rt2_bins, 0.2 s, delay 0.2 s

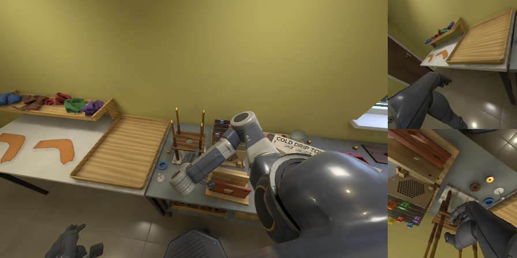R 429 -208 235, 74 -67 -2, 9 14 -99, 26, tips 15 26 124, 21 68 125, 5 67 125, -13 68 121, -28 70 109. L 298 296 175, 12 3 -99, -95 -28 -13, 96, tips 15 12 123, 21 -106 124, 4 -106 125, -13 -107 122, -28 -104 102. Base. Head -26 46. Camera 105 -35 784, 63 -30 -72, -44 -90 0

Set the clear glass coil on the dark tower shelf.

0 120 88 137 166 107 85 185 128 128 128 128 128 128 128 128 128 128 128 128 128 128 128 128 128 128 128 128 128 0 128 128 128 128 128 128 128 128 128 128 128 128 128 128 128 128 128 128 128 128
